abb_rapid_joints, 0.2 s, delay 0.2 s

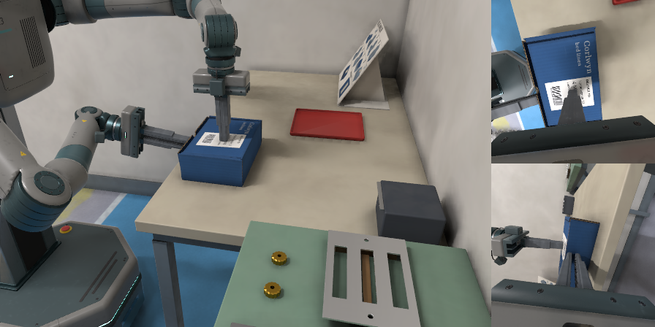R joints 52 22 -99 129 -33 -104 -3, 565 -22 837, 98 8 -18, -18 -1 -98, 8. L joints 94 9 -97 75 -85 84 -25, 672 -18 867, 1 0 -100, 100 -2 1, 0. Torso joints 616. Base. Camera 923 -908 1313, -19 85 -50, 98 21 -1
T_ROB_R: MoveAbsJ [51.9,22.2,-98.6,129.4,-32.7,-104.0,-3.0], vmax, fine, tool0;
T_ROB_R: g_MoveTo 8.4;
T_ROB_L: MoveAbsJ [93.9,9.1,-97.1,75.4,-85.5,84.4,-25.4], vmax, fine, tool0;
T_ROB_L: g_MoveTo 0.0;
Set_torso [615.6];
Set_base [0.0,0.0,0.0];

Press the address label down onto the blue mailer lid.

T_ROB_R: MoveAbsJ [52.0,22.2,-98.6,129.4,-32.6,-103.8,-3.0], vmax, fine, tool0;
T_ROB_R: g_MoveTo 9.3;
T_ROB_L: MoveAbsJ [94.0,10.7,-97.2,81.7,-85.7,84.1,-20.8], vmax, fine, tool0;
T_ROB_L: g_MoveTo 1.6;
